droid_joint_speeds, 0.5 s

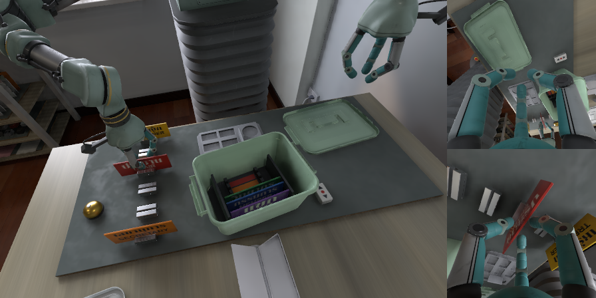R joints 81 62 -102 110 -127 86 29, 430 -338 76, 0 0 -100, -100 7 0, 30, tips 0 -23 147, 20 12 147, -20 11 146. L joints 85 42 -72 103 -139 133 18, 495 221 261, 0 0 -100, 99 12 0, 23, tips 0 20 146, 17 -10 146, -17 -10 146. Torso joints 366. Base. Camera 863 -173 554, -64 10 -76, 24 97 -7

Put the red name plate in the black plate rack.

[0.00, 0.00, 0.00, 0.00, 0.00, 0.00, 0.00, 0.93, 0.000, 0.014, -0.001, -0.013, -0.008, 0.000, 0.014, -0.007, 0.001, 0.00, 0.00, 0.00, 0.00, 0.00, 0.00, 0.00, 0.84, 0.000, 0.000, 0.000, 0.000, 0.000, 0.000, 0.000, 0.000, 0.000, 0.000, 0.000, 0.000, 0.000]
